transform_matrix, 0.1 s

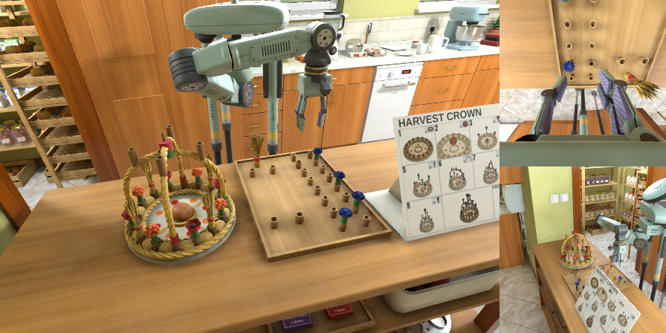R 466 273 176, 0 -1 -100, 32 -95 1, 54. Base. Camera 1268 187 522, -83 -12 -54, -12 99 -4
matrix: 0.947 0.323 0.000 0.466 0.323 -0.947 -0.010 0.273 -0.004 0.009 -1.000 0.176; gripper: 0.054
base: 0.000 0.000 0.000

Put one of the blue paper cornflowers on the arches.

matrix: 0.943 0.334 -0.002 0.455 0.334 -0.943 -0.002 0.298 -0.003 0.001 -1.000 0.142
